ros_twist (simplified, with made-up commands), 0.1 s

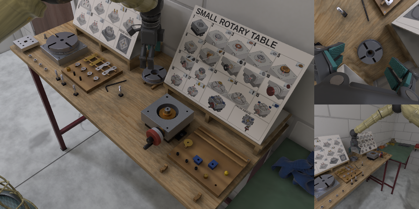R 860 -333 974, -1 1 -100, 88 47 -1, 112. Base. Camera 181 -946 1650, 53 45 -71, 65 -76 0

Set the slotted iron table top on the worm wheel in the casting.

twist: {linear: {x: 0.058, y: -0.002, z: -0.107}, angular: {x: 0.00, y: -0.01, z: 0.12}}
gripper: {position: 0.112}
cmd_vel: {linear: {x: 0.000, y: 0.000}, angular: {z: 0.00}}
